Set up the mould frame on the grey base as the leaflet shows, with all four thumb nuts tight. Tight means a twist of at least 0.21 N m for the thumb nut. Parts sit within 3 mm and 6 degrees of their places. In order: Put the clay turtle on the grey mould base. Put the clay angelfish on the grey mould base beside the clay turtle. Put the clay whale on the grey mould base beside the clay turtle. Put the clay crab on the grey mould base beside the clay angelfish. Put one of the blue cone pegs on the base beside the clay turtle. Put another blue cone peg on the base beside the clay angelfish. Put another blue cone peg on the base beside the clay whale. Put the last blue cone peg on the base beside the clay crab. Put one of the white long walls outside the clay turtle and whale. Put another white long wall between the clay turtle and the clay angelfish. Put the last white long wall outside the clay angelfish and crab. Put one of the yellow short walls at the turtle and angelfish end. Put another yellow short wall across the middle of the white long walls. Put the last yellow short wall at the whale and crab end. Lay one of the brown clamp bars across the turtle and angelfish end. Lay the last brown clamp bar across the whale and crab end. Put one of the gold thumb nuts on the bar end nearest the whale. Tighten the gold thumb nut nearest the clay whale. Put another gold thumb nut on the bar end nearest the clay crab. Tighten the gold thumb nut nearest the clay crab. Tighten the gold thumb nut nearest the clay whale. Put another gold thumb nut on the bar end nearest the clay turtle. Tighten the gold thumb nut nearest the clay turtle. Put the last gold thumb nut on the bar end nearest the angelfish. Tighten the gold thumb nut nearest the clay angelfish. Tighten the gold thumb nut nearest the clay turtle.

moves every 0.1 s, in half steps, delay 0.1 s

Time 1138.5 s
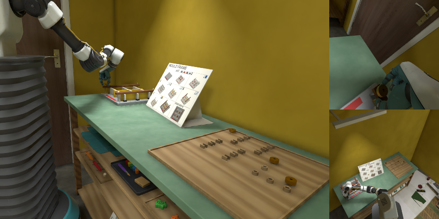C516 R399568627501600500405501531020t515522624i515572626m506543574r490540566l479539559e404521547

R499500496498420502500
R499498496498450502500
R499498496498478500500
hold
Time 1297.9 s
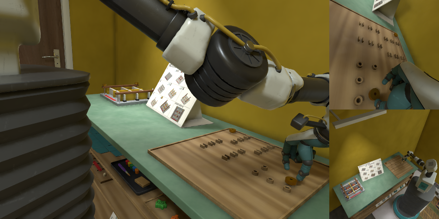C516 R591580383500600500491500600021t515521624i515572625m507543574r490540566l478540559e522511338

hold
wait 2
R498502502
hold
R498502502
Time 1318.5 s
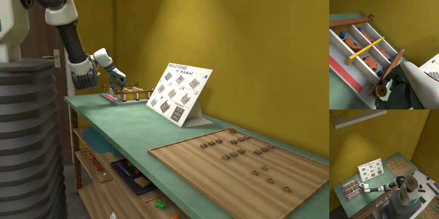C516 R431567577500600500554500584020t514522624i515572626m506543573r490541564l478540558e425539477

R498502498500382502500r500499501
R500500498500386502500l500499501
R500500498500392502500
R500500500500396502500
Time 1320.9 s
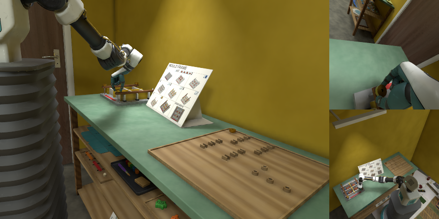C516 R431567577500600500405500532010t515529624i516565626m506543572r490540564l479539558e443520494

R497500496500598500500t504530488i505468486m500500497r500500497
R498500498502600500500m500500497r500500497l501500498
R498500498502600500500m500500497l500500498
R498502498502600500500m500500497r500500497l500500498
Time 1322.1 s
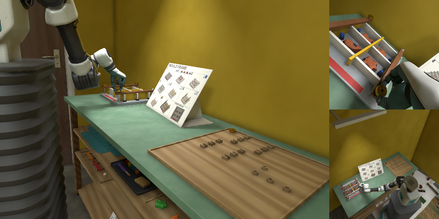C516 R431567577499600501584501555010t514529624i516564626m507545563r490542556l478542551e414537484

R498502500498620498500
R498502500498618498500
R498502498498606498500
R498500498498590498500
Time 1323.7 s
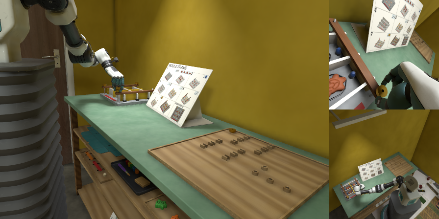C516 R431568577500600500592500460018t515524625i516569626m507545563r490543556l478541551e404518507

R497500496500402500500t500497500i499503500m500498507r500498507l501498506
R499500496500392500500t500501500i499500500m500499507
R499500496500386498500t500501500m500500505r500500504l500500503
R500500498502384500500r500500502l500500502
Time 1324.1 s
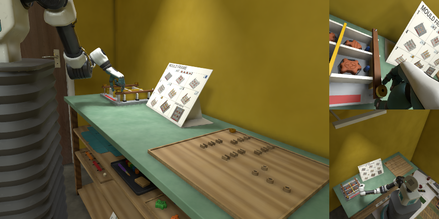C516 R431568577500600499595501530020t515522625i515572626m507543572r490541563l478540557e409533490

R498500498502384500500r500500502
R500500498502384500500
R498500500500382500500r500499502l501500501
R498502500500382502500m499500501
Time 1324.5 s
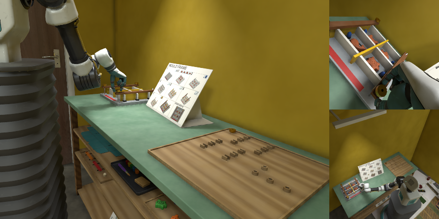C516 R431567577501600499535500594020t515522625i515572626m507543573r490540565l479539559e425539477

R498500500500384502500
R500500498500386502500
R498500500500390502500
R500500500498392502500
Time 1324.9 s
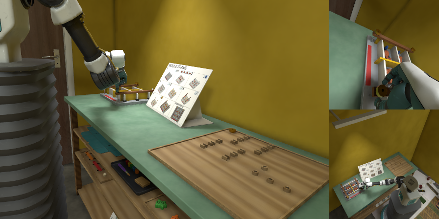C516 R431568577501600500460501591020t515522625i515572626m506543574r490540566l479539559e444532475

R500500502498396502500
R500498502499398504500
R498500500499400504500
R498498500498404502500
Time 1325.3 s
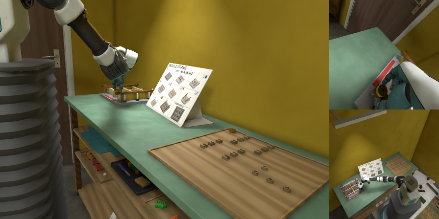C516 R432568577501600500414501552020t515522625i515572626m506543574r490540566l479539559e447523488

R498500500500410502500
R498498500500420502500
R497498496500448500500
R495498497498478500500
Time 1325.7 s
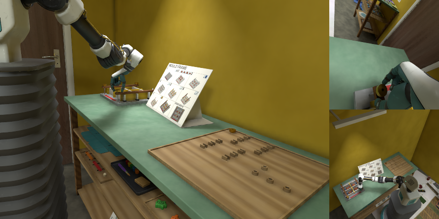C516 R431567577500600500400500501020t515522625i515572626m506543574r490540566l479539559e437513504

hold
hold
hold
R498500500502502498500t500506500i500493500
R498500498502504500500
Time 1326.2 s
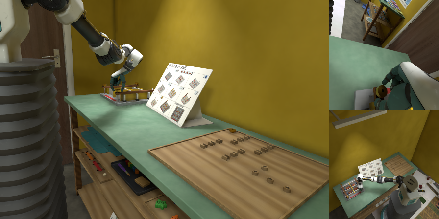C516 R431567577500600500400500500018t515523625i515571626m506543574r490540566l479539559e436513505

R500500498500504500500t500506500i500492500
R500500498500506500500t500501500i501492500
R500500498500516500500t501506499i501491498
R500502498500530500500t502518494i503481493m500500498r500500498l500500498
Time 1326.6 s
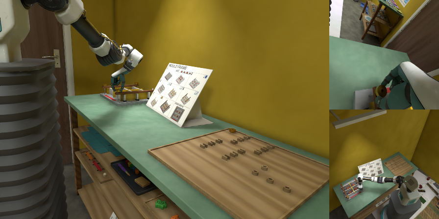C516 R431567577500600500400500503013t515526625i515565627m506543574r490540566l479539559e438514502

R502502498500558498500t503530489i505472487m501500497r500500497
R502500498500584498500t504531488i505469486l500500497
R502500498502598500500m500500497r500500497
R500500498502600502500m500500497r500500497l501501498
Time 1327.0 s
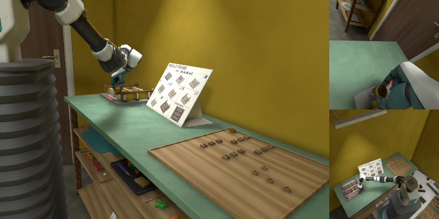C516 R431568577501600499411501545010t514529624i516564626m507543571r491540563l479540557e446523488

R500500498502600502500m500500497l501501498
R498500498500602500500t506529488m500500497r500500497l500501498
R498500498500604500500
R498500498500608498500t507529489m500500497r499501497l500500498
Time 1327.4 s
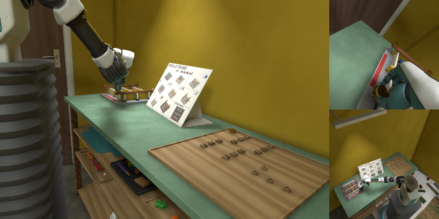C516 R431568577499600499460501591009t513529624i517564626m507543568r491540560l479541554e445532476

R500500498502612498500
R498500498502616498500t508529488m500500497l500501498
R498500498500618498500
R498500498498618498500m500501498r500501499
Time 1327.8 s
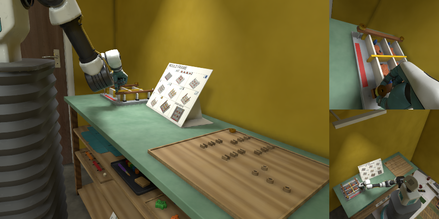C516 R431568577499600500534500594010t514529624i517564626m507543564r490541557l478541552e426539476

R498500498500620498500
R496502499500620498500
R496502501500620498500t505530488i504470486m500501500r500501499
R496500501498620498500
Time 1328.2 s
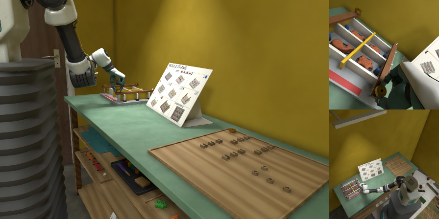C516 R432568577499600501596501530010t515528624i516564626m507544563r490542556l478542551e410534489

R498500500498616498500
R498500498498604498500
R498500500498588500500
R498500500500576500500
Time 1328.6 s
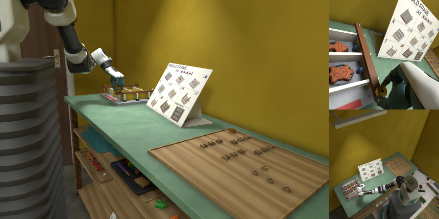C516 R431568577500600500592500460011t516528624i515564625m507545563r490542556l478542551e404518506

R498500500500556500500
R498500498500528500500
hold
hold
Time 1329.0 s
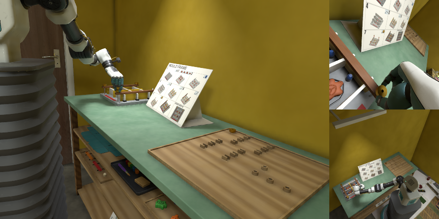C516 R431568577501600500579500439011t516528624i515564625m507545563r490542556l478542551e403509513

R498500500t504529489i505472488r500501500
R498500500500496500500t502514496i502486496
R498500500500492500500t500499500i499500500r500499500
R498500500500480500500t500497500i499502500r500499500
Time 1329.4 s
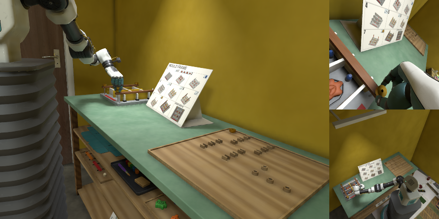C516 R431568577500600500580500440011t516528624i515565626m507545563r490543556l478542551e403510512

R498502500500464500500t500496500i500503500
R498502498500440500500t500494500i500506499m500499503r500499502l500499501
R500500498500422500500t500496500m500498504r500499504l501497503
R499500496500406500500m500500506l501498505
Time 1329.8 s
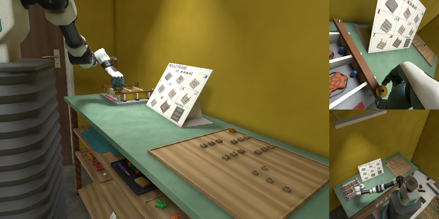C516 R431568577500600500594500467019t516523624i515570625m507544565r490541557l478541552e404522503

R499502496500396500500i500501500m500500506r500499506l500499504
R499502496500388500500t499500500i500499500m500500506
R500500498502386500500m500499504r500500504l500500502
R498500498502386500500m500500502r500500502
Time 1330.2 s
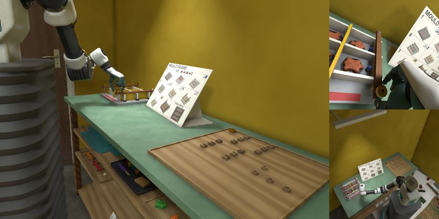C516 R431568577500600499593501538021t515522624i515572625m507543572r490540564l478539557e412535486

R498500498502386500500t500501500m500500502r500500502l501500502
R498500498500386500500
R500500500500386502500l500500502
R498502500500386502500l500500501
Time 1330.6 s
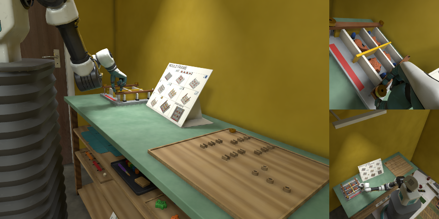C516 R431568577501600499529500596020t515522624i515571625m507543574r490540566l479539559e429538475

R498500500500386502500
R498500498500388502500
R500500500500394502500
R500500500498400502500
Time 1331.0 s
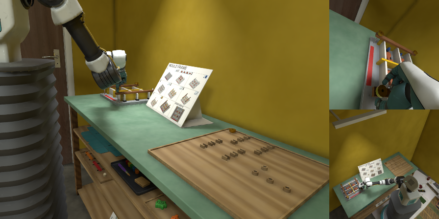C516 R431568577501600500463500593020t515522624i515571625m507543574r490540566l479539560e446530477

R500500502498400502500
R500500500498400502500
R500500500498404502500
R498498500498408502500
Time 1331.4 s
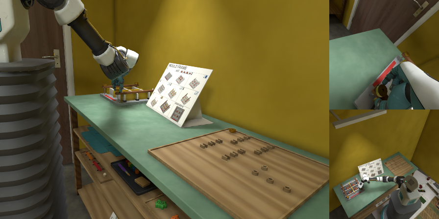C516 R432568577501600500409501541020t515522624i515571625m507543574r490540566l479539560e445522491

R496498501498424502500
R496498499500456502500
hold
hold
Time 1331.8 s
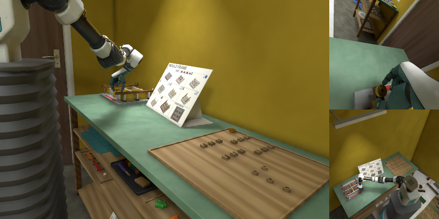C516 R431568577500600500400500507020t515522624i515571625m507543574r490540566l479539560e438515502

hold
R498500498500502498500t500504500i500496500
R498500498500504500500
R498500498500506500500i500496500
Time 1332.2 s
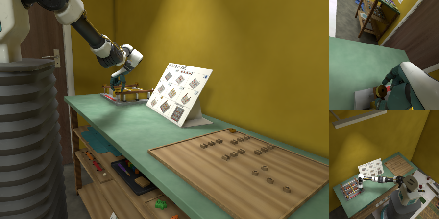C516 R431568577500600500400500508017t515524624i515570625m507543574r490540566l479539560e439515501

R500500498500508500500t500503500i500496500
R498500498500514500500t500503500i500496500
R498500498500528500500t500503500i500498500
R500502498500558500500t501505499i501494499m500500499
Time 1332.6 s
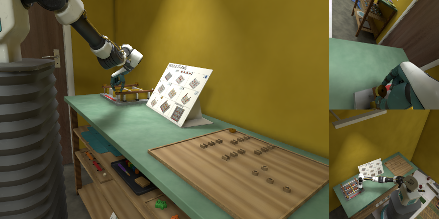C516 R431567577500600500401500516013t515527624i515566625m507543574r490540566l479539560e441517498

R500502498500586500500t502517495i503483495m500500497r500500498l500500498
R499502496500600500500t504527490i505473489r500500497
R497500496500602500500t504528489i505471487m500500497l501500497
R497500496500602500500t505528489i502470487m500500497r500500497
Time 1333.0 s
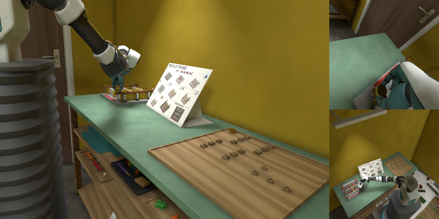C516 R432568577500600499426501567009t513530623i521565625m507543572r490540564l479539558e448526482

R495500497502602500500t508528489m500500497r500500497l501501497
R498500498502604500500t509529489i503471488m500500497r500500497
R498502498502608500500m500500497r500500497l500500498
R498502498500612498500t509528489m500500497r500500497l500500498
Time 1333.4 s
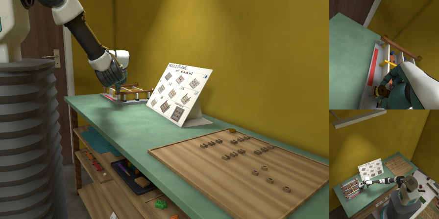C516 R431568577499600500495500600009t513530624i518565625m507543567r491540560l479540554e439535474

R498502498500616498500
R498502498498618498500m500500497r499501498l500501498
R496502499498616498500
R496502501498616498500
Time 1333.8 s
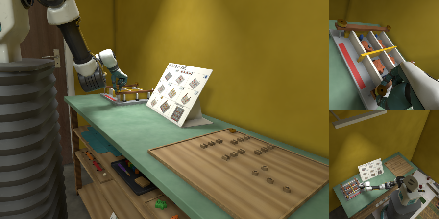C516 R432568577498600500568501573010t516529624i517565625m507543564r490540557l479541552e419538480

R496502501500618498500m500501499r500501499l500501499
R496502501498618498500
R496502501498618498500
R496502501498612498500t507530488i503472488m500501500r500502499
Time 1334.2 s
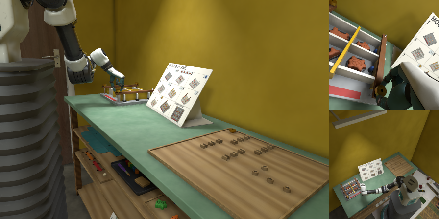C516 R431568577499600501599501512010t515529624i517564625m507544563r490541557l478542551e407529495

R498500500498596498500
R498502500498582498500
R500502500498570500500
R500500500498546500500
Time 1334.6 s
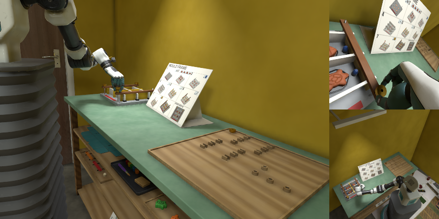C516 R431568577500600501587500451010t516529624i516565625m507545563r490543556l478542551e403512510

hold
R500502500500504500500
hold
hold
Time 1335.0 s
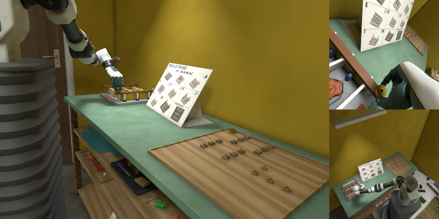C516 R431568577500600500579500439010t516529624i516564625m507545563r490543556l478542551e403509513

R500502500500496500500t503515495i501485495
R500502500500490500500t499500500i500499500
R500502500500478500500t500498500i500502500
R498502498500464500500t500496500i501504500
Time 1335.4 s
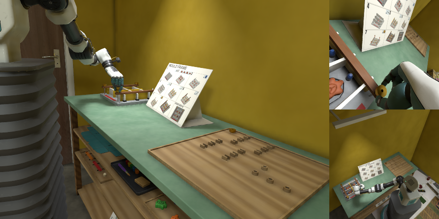C516 R431568577500600500585500447014t515526624i516567625m507545563r490543556l478542551e403512511

R498502498500442500500t501495500i501505500m500499503r500499502l500499501
R498500498500422500500t500495500i500505500m500499507r500497503l501497503
R499500496500406498500t500498500i499502500m500498507r500498506l500498505
R499500496500394498500m499500506r500499504l500499503
